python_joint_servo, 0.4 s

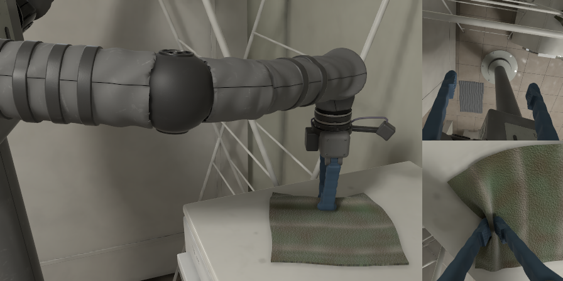R joints 83 11 -95 50 -121 97 -159, 678 -94 869, 1 0 -100, -19 -98 0, 4. L joints 127 51 -80 118 -105 143 -150, 331 218 1259, 0 0 -100, 16 -99 0, 124. Camera 404 -777 1328, 7 91 -41, 99 -10 -4
right.servo_j([1.453, 0.186, -1.654, 0.870, -2.113, 1.696, -2.776])
right.gripper.move(0.004)
left.servo_j([2.213, 0.898, -1.393, 2.066, -1.841, 2.504, -2.625])
left.gripper.move(0.124)

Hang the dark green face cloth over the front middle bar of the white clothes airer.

right.servo_j([1.587, 0.289, -1.640, 1.100, -2.103, 1.818, -2.571])
right.gripper.move(0.000)
